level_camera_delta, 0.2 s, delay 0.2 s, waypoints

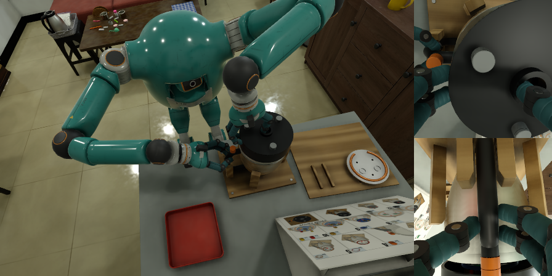R 1 639 324, 82 54 16, -19 0 98, 12, tips 0 -10 144, 12 20 146, -12 20 146. L 69 532 341, 15 99 3, 97 -15 19, 55, tips 0 37 145, 12 -35 146, -12 -35 146. Base. Camera 784, -9 84 53, 99 11 0

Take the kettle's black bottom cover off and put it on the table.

R499500500501500499488t500508495i500491497m500492497 L500495500501500499486t500458483i500535488m500535488 B500500500
